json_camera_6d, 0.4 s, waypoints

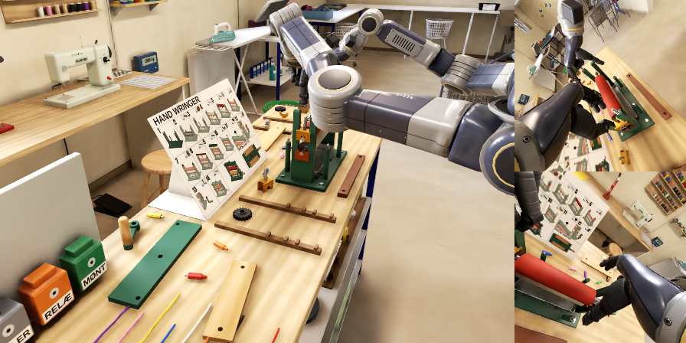R 215 -259 1252, 0 88 47, -89 -21 40, 96, tips 15 -13 123, 24 106 124, 6 106 125, -10 40 67, -21 39 60. L 136 -203 1083, 1 89 46, -44 42 -79, 25, tips 15 -27 124, 23 -66 125, 6 -67 125, -10 -40 66, -21 -39 60. Base. Camera 600, 0 -88 -47
{"right": {"position": [0.215, -0.259, 1.252], "rotation": [-0.450, 0.419, -0.788, -0.893, -0.208, 0.399], "gripper": 0.096, "thumb": [0.015, -0.013, 0.123], "index": [0.024, 0.106, 0.124], "middle": [0.006, 0.106, 0.125], "ring": [-0.010, 0.040, 0.067], "little": [-0.021, 0.039, 0.060]}, "left": {"position": [0.136, -0.203, 1.083], "rotation": [0.899, 0.193, -0.393, -0.438, 0.423, -0.793], "gripper": 0.025, "thumb": [0.015, -0.027, 0.124], "index": [0.023, -0.066, 0.125], "middle": [0.006, -0.067, 0.125], "ring": [-0.010, -0.040, 0.066], "little": [-0.021, -0.039, 0.060]}, "base": [0.000, 0.000, 0.000]}

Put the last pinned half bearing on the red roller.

{"right": {"position": [0.210, -0.276, 1.199], "rotation": [-0.450, 0.420, -0.788, -0.893, -0.209, 0.399], "gripper": 0.073, "thumb": [0.015, 0.004, 0.124], "index": [0.024, 0.088, 0.125], "middle": [0.006, 0.090, 0.125], "ring": [-0.010, 0.040, 0.066], "little": [-0.021, 0.040, 0.060]}, "left": {"position": [0.122, -0.213, 1.037], "rotation": [0.944, 0.168, -0.285, -0.331, 0.469, -0.819], "gripper": 0.025, "thumb": [0.015, -0.027, 0.124], "index": [0.023, -0.067, 0.125], "middle": [0.006, -0.067, 0.125], "ring": [-0.010, -0.041, 0.065], "little": [-0.021, -0.039, 0.060]}, "base": [0.000, 0.000, 0.000]}
